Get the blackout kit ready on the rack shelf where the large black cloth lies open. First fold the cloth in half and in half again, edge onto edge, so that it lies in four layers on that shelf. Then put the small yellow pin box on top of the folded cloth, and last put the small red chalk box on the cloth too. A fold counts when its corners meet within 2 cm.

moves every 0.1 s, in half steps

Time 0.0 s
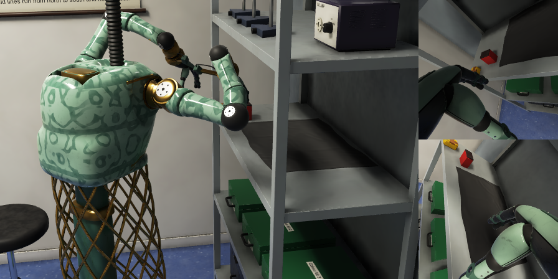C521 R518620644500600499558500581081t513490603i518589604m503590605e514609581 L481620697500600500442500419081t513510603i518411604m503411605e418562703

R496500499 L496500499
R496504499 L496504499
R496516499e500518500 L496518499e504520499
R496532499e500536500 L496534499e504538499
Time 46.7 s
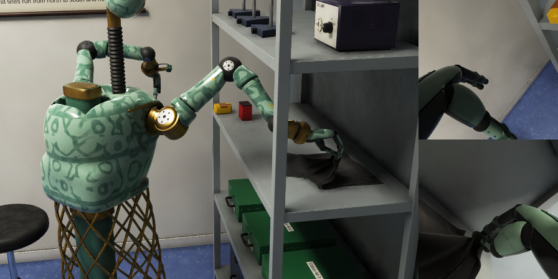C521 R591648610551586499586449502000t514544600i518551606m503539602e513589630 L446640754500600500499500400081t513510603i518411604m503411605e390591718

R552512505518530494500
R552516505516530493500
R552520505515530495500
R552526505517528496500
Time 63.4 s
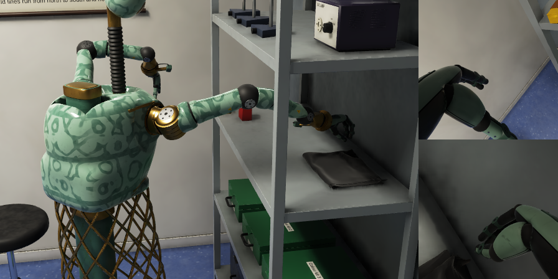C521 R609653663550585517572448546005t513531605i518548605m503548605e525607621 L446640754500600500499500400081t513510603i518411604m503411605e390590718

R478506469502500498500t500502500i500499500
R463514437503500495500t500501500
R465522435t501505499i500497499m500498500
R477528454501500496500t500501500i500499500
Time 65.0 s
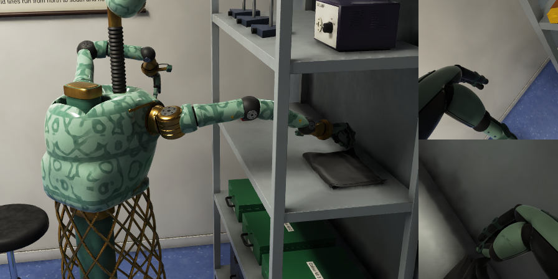C521 R612660669553583518570445545002t513532604i518547605m503547605e526617628 L446641754500600500499500400081t513510603i518411604m503411605e390590718

R483456482i500501500
R484456460498502500500
R490470432494502501500
R497488411489502502500
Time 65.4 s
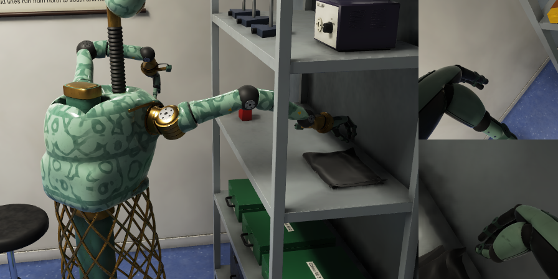C521 R611653658553583515571447546004t513531604i518548605m503548605e525607621 L446640754500600500499500400081t513510603i518411604m503411605e390590718

R503500400487502501500
R504502398488502499500
R504500398488502499500
R503500400487502501500
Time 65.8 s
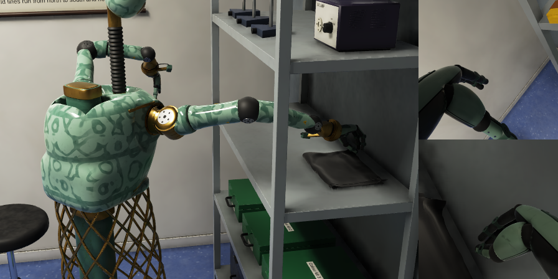C521 R613653635552585507572451550004t513531604i518548605m503548605e524611603 L446640754500600500498500400081t513510603i518411604m503411605e390590718

R504500398487504501500
R502498396487504501500
R502498396487502501500
R503500402490502500500
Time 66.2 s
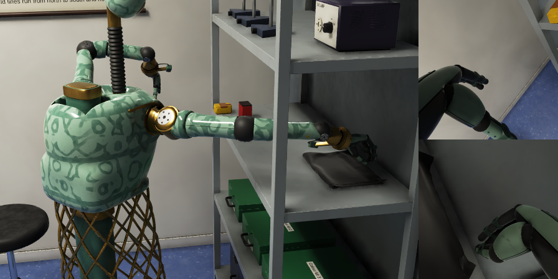C521 R615654612551586499574457552004t513531604i518548605m503548605e522621593 L446640754500600500499500400081t513510603i518411604m503411605e390591718

R499498440492502498500
R496496481
hold
hold
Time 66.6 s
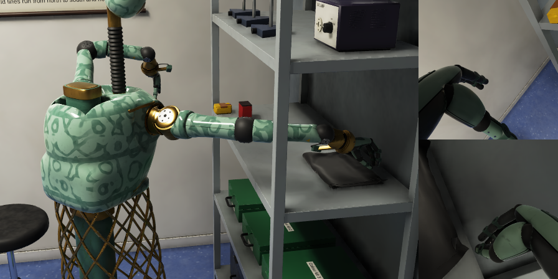C521 R615654607551586496574458553004t513531604i518548605m503548605e522622593 L446640754500600500499500400081t513510603i518411604m503411605e390591718

R488502508504510501500
R484506515510518500500
R483504523513520499500
R481504522515522499500
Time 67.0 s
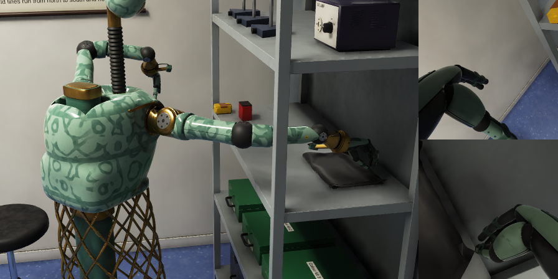C521 R614655610551586496580455540004t513531604i518548605m503548605e520624589 L446640754500600500499500400081t513510603i518411604m503411605e390591718

R481502520515526499500
R483502521517528498500t500502500i500498500m500499500e497508493
R483504521517530498500t501506498i500495498m500498499e502492500
R481506522519532498500t500502500i500498500m500499500e505482507
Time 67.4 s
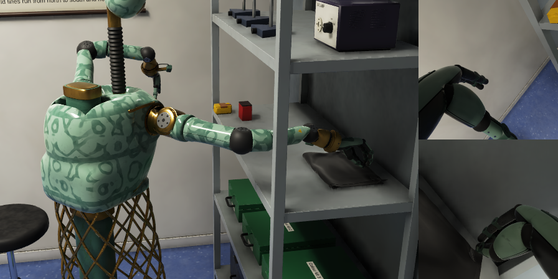C521 R612656616551586496585450516000t513534603i518545605m503546605e519628588 L446640754500600500499500400081t513510603i518411604m503411605e390591718

R481504522519532498500t500499500i500501500e509472514
R483506521519530498500t500499500i500501500e511464523
R486510517516528500500t500499500i500501500e516464530
R490516508513520499500e514472530
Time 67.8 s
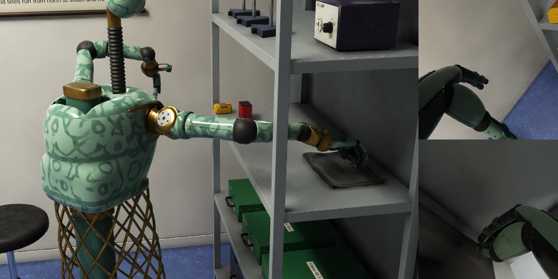C521 R609659620552586495585448491001t513533604i518546605m503547605e521622591 L446640754500600500499500400081t513510603i518411604m503411605e390591718

R498526498506510499500t500499501e512484527
R507522485e511490525
R514512474
R519502471502500500500
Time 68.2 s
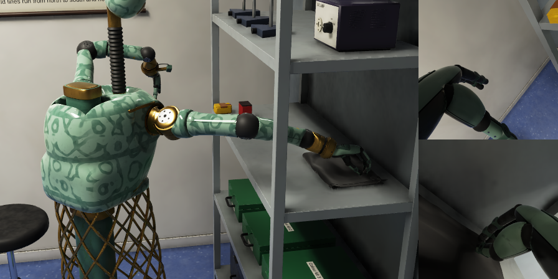C521 R613663617551586496585448488002t513532605i518546605m503547605e523620595 L446640754500600500499500400081t513510603i518411604m503411605e390591718

R521498470
R521496470
R519496469
R519496469
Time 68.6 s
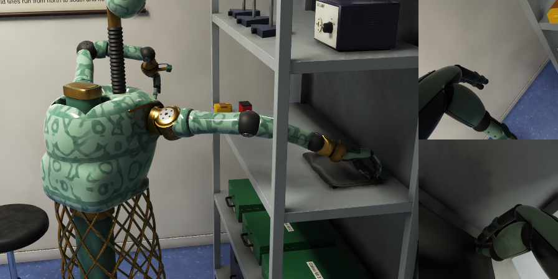C521 R618663611551586496585449488002t513532605i518546605m503547605e525620599 L446640754500600500499500400081t513510603i518411604m503411605e390591718

R519496467498502500500
R513488470498502498500
R500478473
R486470472t500499500i500501500m500501500
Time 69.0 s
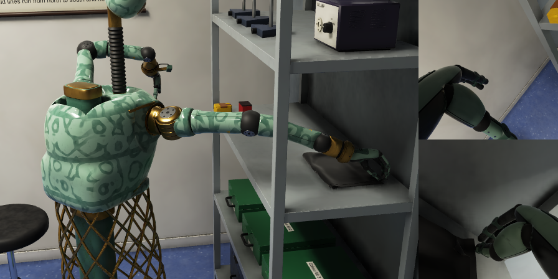C521 R621661605552586496585448488002t513532605i518546605m503547605e526621603 L446641754500600500499500400081t513510603i518411604m503411605e390591718

R473466472500500500500
R468466477i500501500e475506435
R476476489
hold
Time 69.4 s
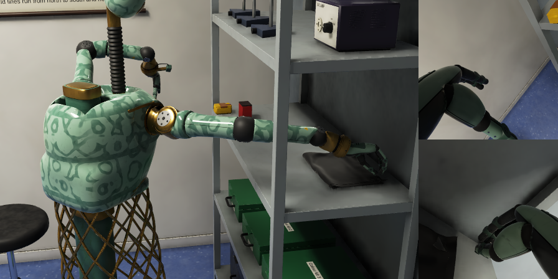C521 R617655600552586495585448487004t513531605i518547605m503547605e521621592 L446640754500600500499500400081t513510603i518411604m503411605e390590718

R492496500500500500500
hold
hold
hold
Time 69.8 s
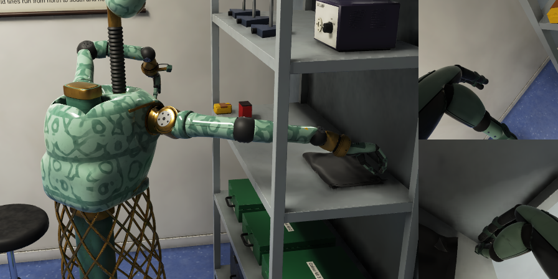C521 R618655601551586496585448487004t513531605i518547605m503547605e521621592 L446641754500600500499500400081t513510603i518411604m503411605e390591718

hold
hold
hold
R490496498
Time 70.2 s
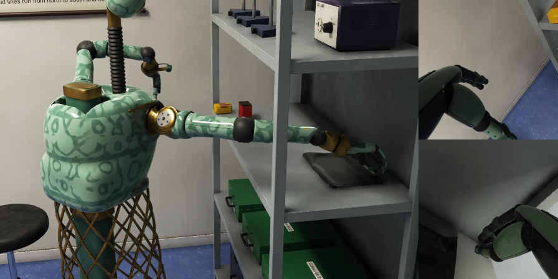C521 R618655601551586496585448487004t513531605i518547605m503547605e521621591 L446640754500600500499500400081t513510603i518411604m503411605e390591718

hold
hold
R485500531505506495500t500498500i500503500m500503500
R478500565508514490500t500496500i500504500m500504500
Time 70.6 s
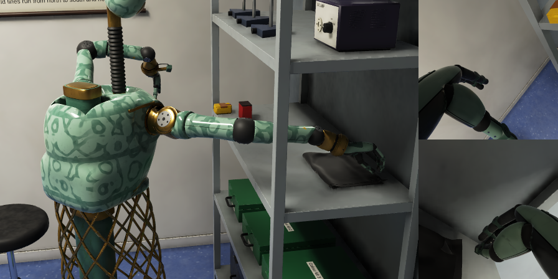C521 R616655605553584496583447483006t513530605i518549605m503549605e521622591 L446640754500600500499500400081t513510603i518411604m503411605e390591718

R477502567509516488500t500488500i500512500m500512500
R483510551508512490500t500484500i500516500m500516500
R490522526506506493500
R497528503
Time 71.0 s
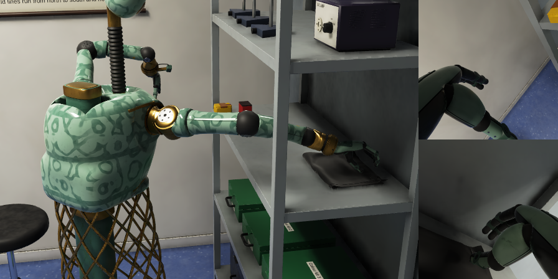C521 R615659615559581495578442475036t513515605i518564605m503564605e523619596 L446641754500600500499500400081t513510603i518411604m503411605e390590718

R499518494
hold
hold
hold
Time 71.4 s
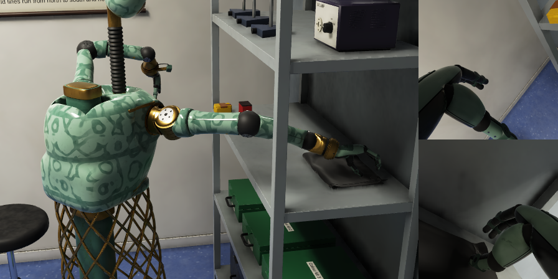C521 R615661615559581496578442475039t512514605i518565605m503566605e524619598 L446640754500600500498500400081t513510603i518411604m503411605e390590718

hold
R494498499
R504498493
R519498488500502500500
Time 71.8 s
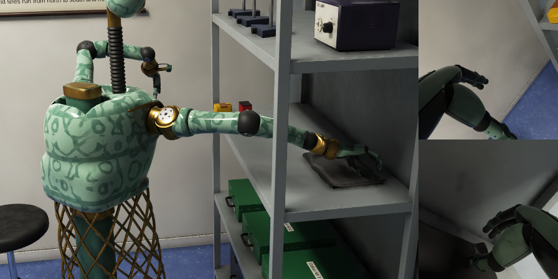C521 R617661614558581495578442475039t512514605i518565605m503566605e524619599 L446640754500600500499500400081t513510603i518411604m503411605e390590718

R523500489
R514500493
R504500493
R499498494
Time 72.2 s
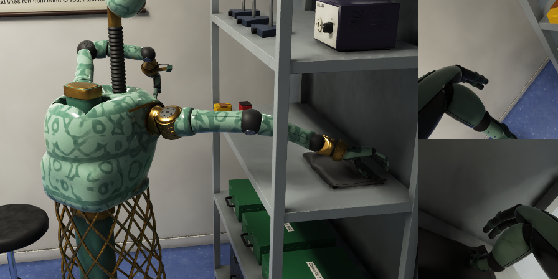C521 R621662612558581495578443475039t512514605i518565605m503566605e526620605 L446640754500600500499500400081t513510603i518411604m503411605e390590718

R497496493
R497496493
R497498495
R499496496
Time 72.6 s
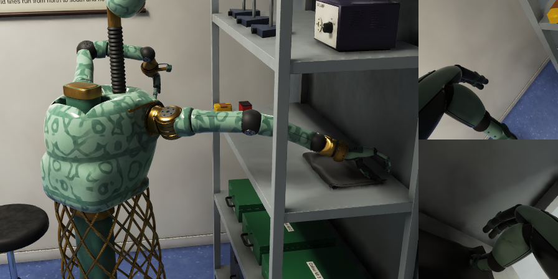C521 R622662612558581495578443475039t512514605i518565605m503566605e526621606 L446640754500600500499500400081t513510603i518411604m503411605e390590718

R497492497
R497490497
R497490495
R497492493
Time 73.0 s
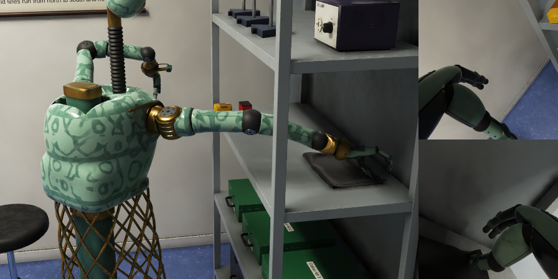C521 R623660611558581495578443475039t512514605i518565605m503566605e527621607 L446640754500600500499500400081t513510603i518411604m503411605e390590718

R500494490
R503494488
R505496489501500496500
R504498491500500492500
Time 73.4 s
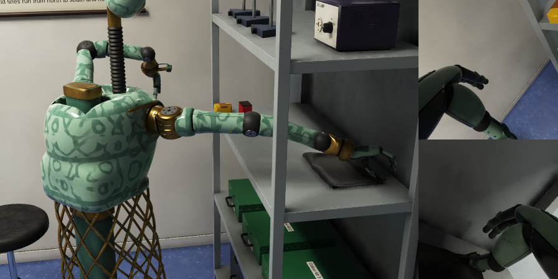C521 R625660609560580496577442474039t512514605i518565605m503566605e527623609 L446640754500600500499500400081t513510603i518411604m503411605e390590718

R503502488499502496500
R501502488498502498500e499548531
R495492493e499522512
R487482493500498500500e500468484 Le508500500
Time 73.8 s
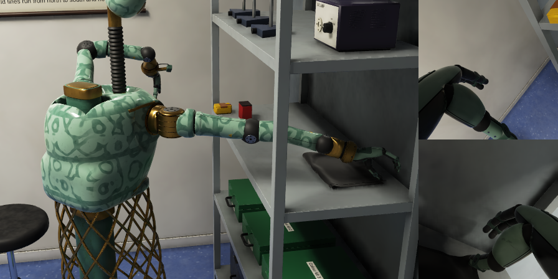C521 R627660607561579495576440475039t513514605i518565605m503566605e527630613 L446640754500600500499500400081t513510603i518411604m503411605e390590718

R479478485502500502500e499444469 Le510500500
R473476482503500503500
R474472480501500504500
R480480487
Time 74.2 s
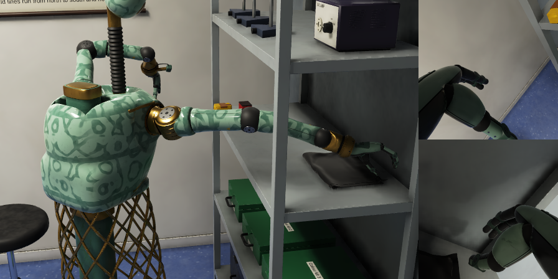C521 R623654603559581495577442474039t513514605i518565605m503566605e526619604 L446640754500600500499500400081t513510603i518411604m503411605e390590717

R487490495
hold
hold
R494498501502500500500
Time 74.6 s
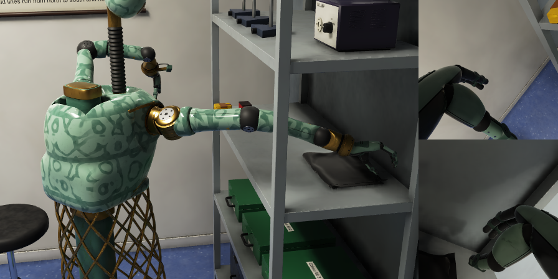C521 R623654603558581495578442474039t513514605i518565605m503566605e525617603 L446640754500600500499500400081t513510603i518411604m503411605e390590718

hold
R487498505500496502500
R474500523497488514500
R465502539495482523500i500499500m500499500
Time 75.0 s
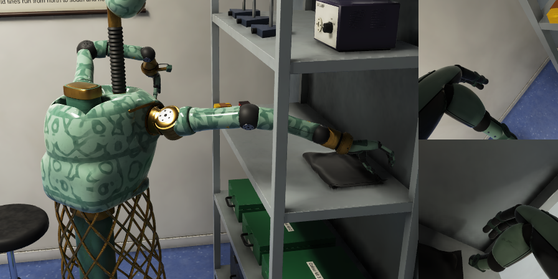C521 R620654606553585497583448480039t513514605i518565605m503566605e525615602 L446640754500600500499500400081t513510603i518411604m503411605e390590718

R461502547496478526500
R461504549496478526500t500501500
R461504547494478525500
R461506547494478527500
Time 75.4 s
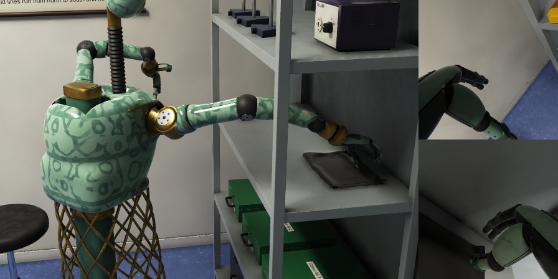C521 R613655617535594501593465495038t513514605i518565605m503565605e523609603 L446640754500600500499500400081t513510603i518411604m503411605e390590718

R461506547496476528500m500499500
R461504547496476528500t500502500
R461504547496476528500t500501500i500499500
R462504545494478527500t500501500i500500501
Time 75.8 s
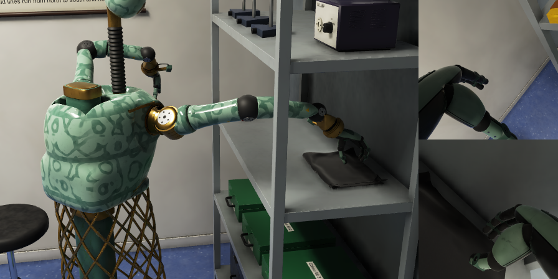C521 R606657627514599502598485513036t513515605i518564605m503564605e524610604 L446640754500600500499500400081t513510603i518411604m503411605e390590718

R462504543494478525500i500499500
R467510540497480522500i500499500
R476524525499488514500
R486534509499494506500
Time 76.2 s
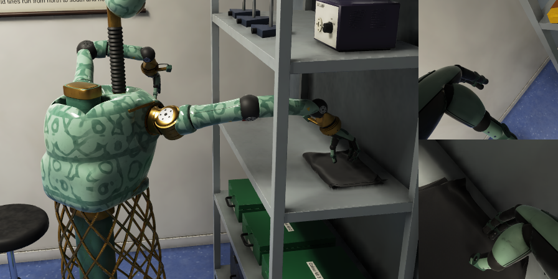C521 R600662635500600500597500525036t513515605i518563605m503564605e526611609 L446641754500600500499500400081t513510603i518411604m503411605e390590718

R492530500
R492522498
hold
R485500501
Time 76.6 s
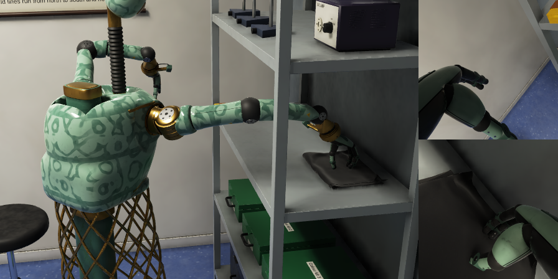C521 R600666635500600500597500525036t513515605i518563605m503564605e526613610 L446640754500600500499500400081t513510603i518411604m503411605e390590717

R467498511
R450500522500500500500
R441500524
R440500524e487472483
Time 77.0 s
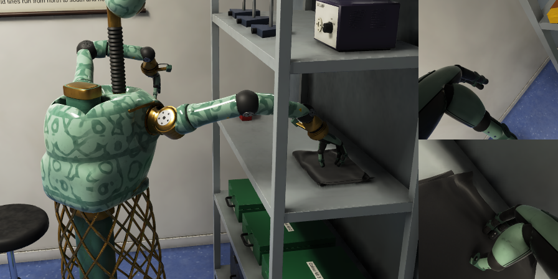C521 R591666639501600500597499525035t513516605i518563605m503564605e523607605 L446640754500600500499500400081t513510603i518411604m503411605e390590717

R441500524
R443500524
R444500522t500499500
R444500522m501499500
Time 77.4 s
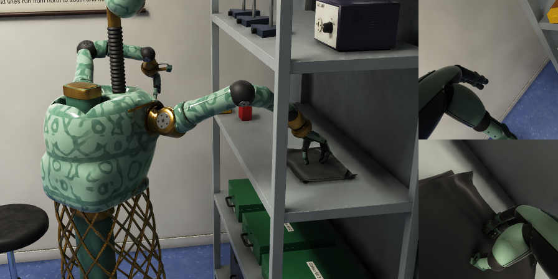C521 R580666645501600500597499525035t512516605i518563605m503564605e520599603 L446640754500600500499500400081t513510603i518411604m503411605e390590718

R444498522
R444498522e490480508
R446500523
R446500521
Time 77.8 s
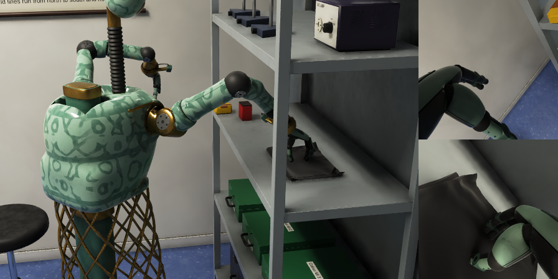C521 R569666650501600500597499525036t512515605i518563605m504563605e517593605 L446640754500600500499500400081t513510603i518411604m503411605e390590717

R446500521m499500500
R453498520
R471498512
R490494500
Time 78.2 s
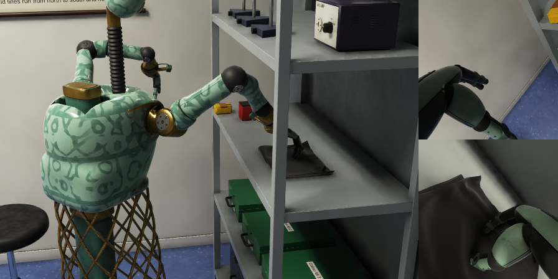C521 R561665654501600500597499525036t512515605i518563605m503563605e515590607 L446640754500600500499500400081t513510603i518411604m503411605e390590717

R501476494502498502500
R510462484502496502500
R524466466500490500500e487490483
R540478447500486500500e491496486
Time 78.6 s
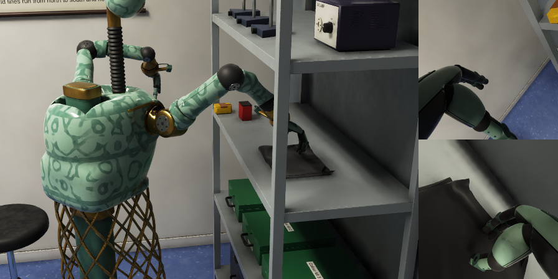C521 R565659648499600501595500530036t512515605i518563605m503563605e512588603 L446640754500600500499500400081t513510603i518411604m503411605e390590717

R553488434500484500500e498502491
R561496427498482498500e508512493
R563498426498480498500e517524489
R564498424498480498500e524540483
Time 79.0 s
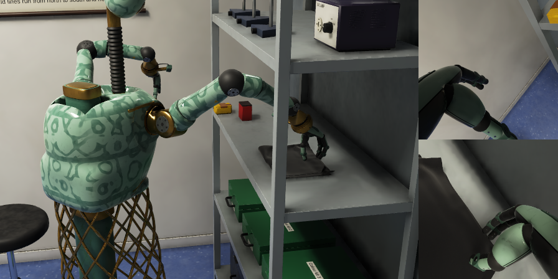C521 R579658632499600501591501542036t512515605i518563605m503563605e513591599 L446640754500600500499500400081t513510603i518411604m503411605e390590718

R564498424498478498500e531558480
R563498426498478498500e536574487
R541498445500484498500e527558498
R512500474e512528503
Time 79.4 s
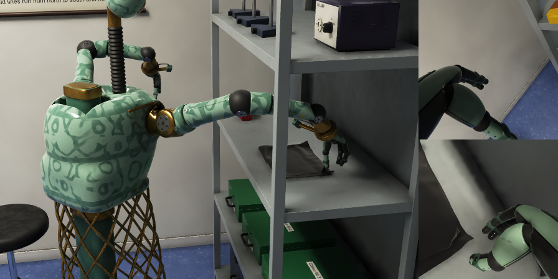C521 R591657619499600501584500554036t512515605i518563605m503563605e519604595 L447640754500600500498500400081t513510603i518411604m503411605e390590718

Re505508503
hold
hold
hold
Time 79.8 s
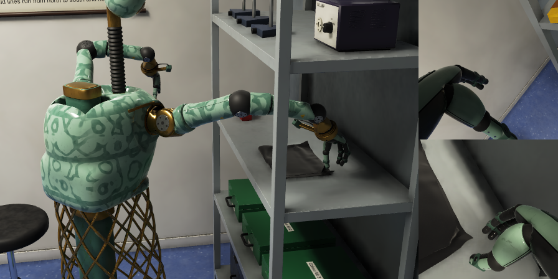C521 R591657619500600501584500554036t512515605i518563605m503563605e519604595 L446640754500600500499500400081t513510603i518411604m503411605e390590718

hold
R496500499
R498502500
hold
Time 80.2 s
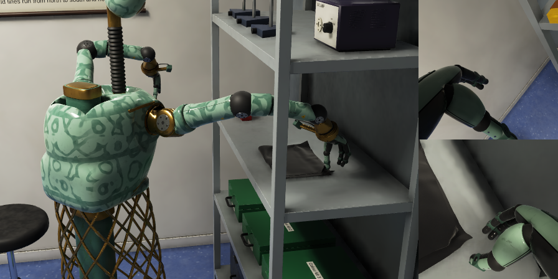C521 R591658619500600501584500554036t512515605i518563605m503563605e520605596 L446640754500600500499500400081t513510603i518411604m503411605e390590718

hold
hold
R480498516t500501500
R469500530t501510498i500494499m500497499e490468510
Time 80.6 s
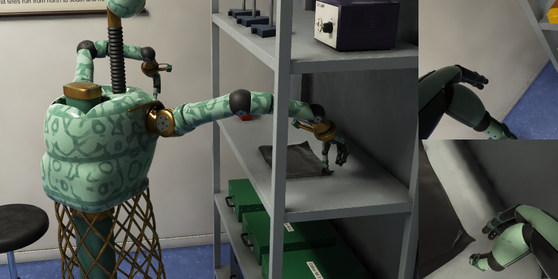C521 R590658621500600501584500554035t512515605i518563605m503563605e519604596 L446640754500600500499500400081t513510603i518411604m503411605e390590718

R464498533498500500500t500504500i500497500m500497500e488460518
R463498531t500508500i500492500m500492500e487464520
R463500531t500502501i500497501m500496501
R467504528500500500500t500506500i500493500m500493500
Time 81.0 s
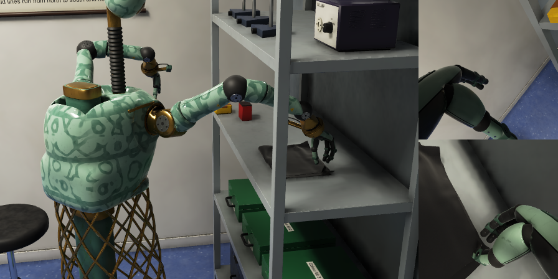C521 R583658629500600500584500554021t513523605i518556606m503557605e516595599 L446641754500600500499500400081t513510603i518411604m503411605e390590718

R475510519t500503500i500495500
R483516511t500504500i500494500m500495500
R488518508t500504500i500495500m500495500
R491518504t500504500i500495500m500495500
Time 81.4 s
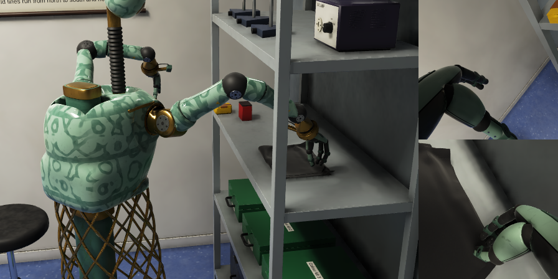C521 R580662631500600500584500554010t513528605i518550606m503550605e515593600 L446640754500600500499500400081t513510603i518411604m503411605e390590717

R494516501t500504500
R499514496t501509497i499493498m500497499
R508508490t500502500i500499500m500499500
R514504485i500501500
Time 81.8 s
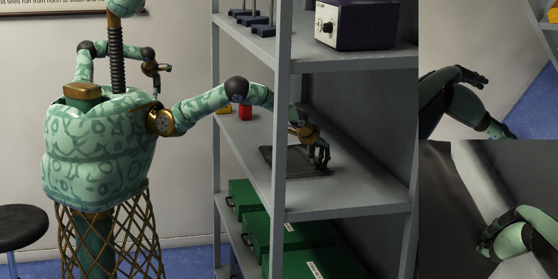C521 R581665630500600500584500554001t513533604i517545605m503547605e516596600 L446640754500600500499500400081t513510603i518411604m503411605e390590718

R516500483
R516498481
R516498481
R516498483
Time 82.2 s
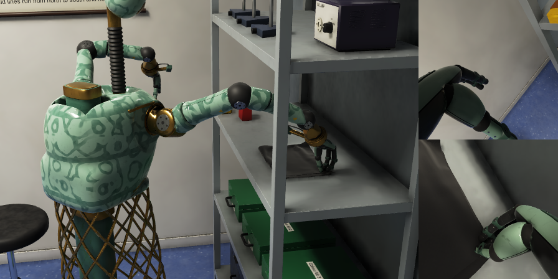C521 R586665626500600500584500554004t513531604i518547605m503547605e518600598 L446640754500600500499500400081t513510603i518411604m503411605e390590717

R516500483
R514500483
R507502487
R499504494
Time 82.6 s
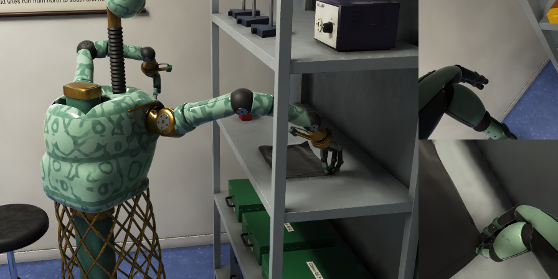C521 R589665623500600500584500554004t513531604i518547605m503547605e520604598 L446640754500600500499500400081t513510603i518411604m503411605e390590718

R497504497
R496498499i500501500m500501500
R496486499
R497472495t500496500i500505500m500504500
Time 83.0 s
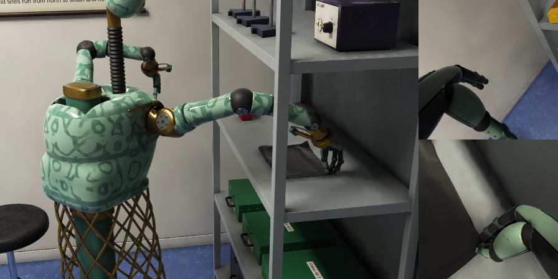C521 R590664623500600500584500554004t513531604i518548605m503548605e520604598 L446640754500600500499500400081t513510603i518411604m503411605e390590718

R503462486t500489500i500511500m500511500
R506460481
R503474486
R497490493
